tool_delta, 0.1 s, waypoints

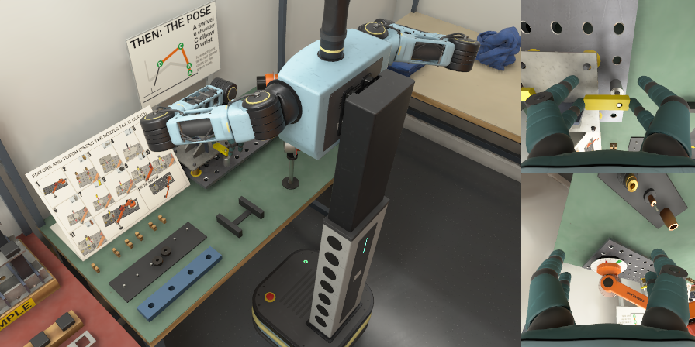R 310 946 1479, -50 87 6, -12 0 -99, 112, tips 19 -66 131, 19 66 131, -19 66 131, -19 -66 131. L -124 1028 1176, -1 100 -2, 74 0 -67, 79, tips 19 47 131, 19 -48 131, -19 -41 131, -19 38 131. Base. Camera 1987, 0 70 71, 100 1 0

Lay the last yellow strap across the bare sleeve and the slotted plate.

R500500500500500500500t500500500i500500500m500500500r500500500 L499500514500500500499t500500500i500500500m500514499r500486498 B500500500
